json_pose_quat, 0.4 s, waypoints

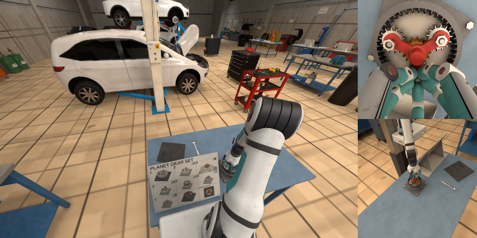R 382 -279 92, 0 0 -100, -89 46 0, 12, tips 0 -14 146, 13 -5 145, 9 11 145, -8 12 144, -13 -4 145. Base. Camera 25 165 883, 76 -18 -63, -23 -97 0
{"arm": {"position": [0.382, -0.279, 0.092], "rotation": [0.000, -0.520, 0.854, 0.000], "gripper": 0.012, "thumb": [0.000, -0.014, 0.146], "index": [0.013, -0.005, 0.145], "middle": [0.009, 0.011, 0.145], "ring": [-0.008, 0.012, 0.144], "little": [-0.013, -0.004, 0.145]}, "base": [0.000, 0.000, 0.000]}

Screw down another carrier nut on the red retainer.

{"arm": {"position": [0.382, -0.279, 0.095], "gripper": 0.014, "thumb": [0.000, -0.016, 0.146], "index": [0.015, -0.006, 0.145], "middle": [0.010, 0.011, 0.145], "ring": [-0.009, 0.013, 0.144], "little": [-0.015, -0.004, 0.145]}}
